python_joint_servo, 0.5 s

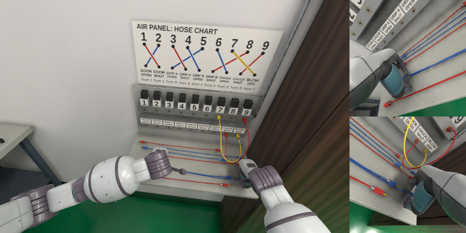R joints 58 41 -53 92 33 -59 24, 804 -219 10, 12 -13 -98, 94 32 7, 0, tips 24 44 133, 27 72 135, 8 54 87. L joints 43 27 -44 110 -2 -106 63, 658 166 13, -2 18 -98, -87 -48 -7, 0, tips 25 -43 133, 28 -71 135, 8 -55 88. Torso joints 537. Base. Camera 276 -102 708, 70 35 -63, 48 -88 4
right.servo_j([1.018, 0.712, -0.925, 1.610, 0.575, -1.025, 0.414])
right.gripper.move(0.000)
right.move_thumb(0.024, 0.044, 0.133)
right.move_index(0.027, 0.072, 0.135)
right.move_middle(0.008, 0.054, 0.087)
left.servo_j([0.757, 0.473, -0.769, 1.921, -0.043, -1.845, 1.106])
left.gripper.move(0.000)
left.move_thumb(0.025, -0.043, 0.133)
left.move_index(0.028, -0.071, 0.135)
left.move_middle(0.008, -0.055, 0.088)
torso.move(0.537)
base.move(0.000, 0.000, 0.000)

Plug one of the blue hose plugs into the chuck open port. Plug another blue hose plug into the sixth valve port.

right.servo_j([1.026, 0.715, -0.920, 1.620, 0.584, -1.041, 0.412])
right.move_thumb(0.024, 0.047, 0.132)
right.move_index(0.027, 0.068, 0.133)
right.move_middle(0.008, 0.055, 0.081)
left.servo_j([0.765, 0.471, -0.763, 1.931, -0.038, -1.863, 1.096])
left.move_thumb(0.024, -0.047, 0.132)
left.move_index(0.027, -0.068, 0.134)
left.move_middle(0.008, -0.055, 0.081)
